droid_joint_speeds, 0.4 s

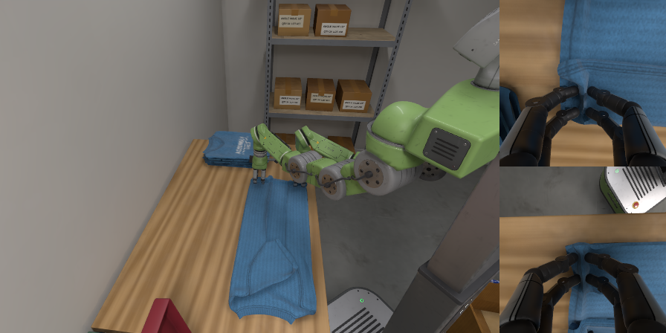R joints -26 23 26 54 134 129 17, 552 28 16, 1 0 -100, -79 61 0, 8, tips 19 -14 145, 18 10 144, -18 11 144, -18 -11 144. L joints -2 44 14 34 37 -112 1, 667 176 16, 0 0 -100, -79 61 0, 11, tips 18 13 145, 18 -14 145, -18 -12 144, -18 12 145. Torso joints 686. Base. Camera -212 751 868, 69 -41 -59, -51 -86 0

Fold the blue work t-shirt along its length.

[0.00, 0.00, 0.01, 0.00, -0.01, 0.01, -0.01, 0.72, 0.000, -0.019, 0.002, 0.000, 0.028, 0.004, 0.000, 0.029, 0.004, 0.000, -0.029, 0.004, 0.00, 0.01, 0.00, 0.00, 0.00, 0.00, 0.00, 0.72, 0.000, 0.019, 0.001, 0.000, -0.019, 0.003, 0.000, -0.021, 0.003, 0.000, 0.021, 0.001, 0.000, 0.000, 0.000, 0.000]
